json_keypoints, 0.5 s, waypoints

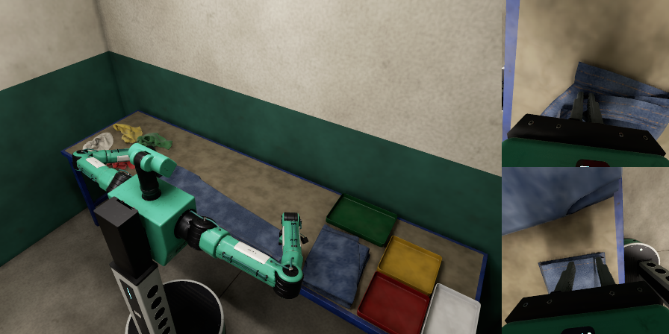R 401 -485 82, 0 0 -100, -100 0 0, 40. L 450 499 18, 0 -1 -100, 98 18 0, 9. Base. Camera -583 -945 1470, 64 44 -63, 57 -82 0
{"right": {"points": [401.9, -484.9, 202.0, 431.7, -485.1, 81.9, 371.3, -485.1, 82.1]}, "left": {"points": [450.0, 499.5, 138.5, 463.8, 501.5, 18.4, 435.6, 496.3, 18.5]}, "base": [0.0, 0.0, 0.000]}

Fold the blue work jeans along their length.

{"right": {"points": [401.3, -484.6, 202.1, 431.9, -484.6, 82.2, 371.4, -485.0, 82.0]}, "left": {"points": [444.4, 507.6, 153.8, 456.6, 510.3, 33.9, 432.3, 506.1, 33.8]}, "base": [0.6, 0.0, 0.000]}
